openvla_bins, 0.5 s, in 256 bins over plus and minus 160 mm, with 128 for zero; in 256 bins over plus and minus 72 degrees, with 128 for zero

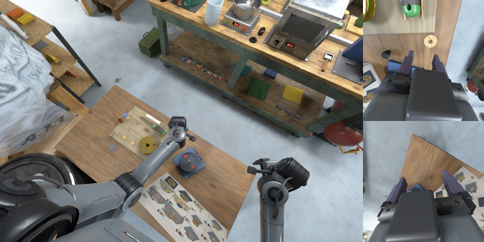R 331 233 675, 0 38 93, 5 93 -38, 94. L -14 93 942, 0 38 92, 72 -64 26, 50. Base. Camera 965, 0 -38 -93

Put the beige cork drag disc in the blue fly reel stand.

128 128 128 128 128 128 255 122 117 160 128 125 120 137 128 128 128
